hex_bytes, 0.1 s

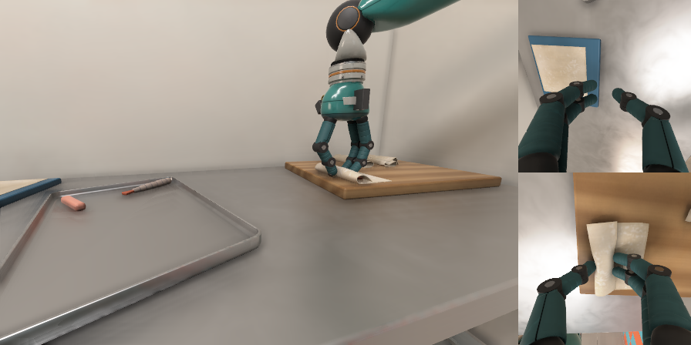R 156 70 380, 3 100 1, 94 -3 35, 23, tips 0 -21 145, 12 20 146, -12 18 146. L -420 22 204, -5 98 19, 29 19 -94, 21, tips 0 20 145, 12 -19 146, -12 -18 147. Base. Head -18 12. Camera 958, 0 21 98, 100 0 0

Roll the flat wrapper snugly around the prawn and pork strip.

8017FF805804800682D3F800800800800800800800800800800800800800800800D3C800800800800800800800800800800800800800800
